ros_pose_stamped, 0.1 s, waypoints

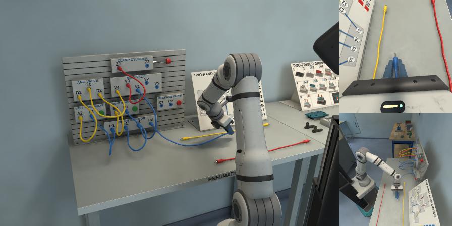R 155 -543 45, -47 -43 -77, -67 74 0, 13. Base. Camera 149 679 606, 22 -90 -37, -97 -24 0
pose: {position: {x: 0.1548, y: -0.5428, z: 0.0452}, orientation: {x: 0.341, y: -0.878, z: 0.121, w: 0.313}}
gripper: {position: 0.0126}
base: {forward: 0.0000, left: 0.0000, turn_left: 0.000}

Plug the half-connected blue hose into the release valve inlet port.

pose: {position: {x: 0.2112, y: -0.5280, z: 0.0762}, orientation: {x: 0.475, y: -0.820, z: 0.162, w: 0.276}}
gripper: {position: 0.0004}
base: {forward: -0.0009, left: 0.0000, turn_left: 0.000}
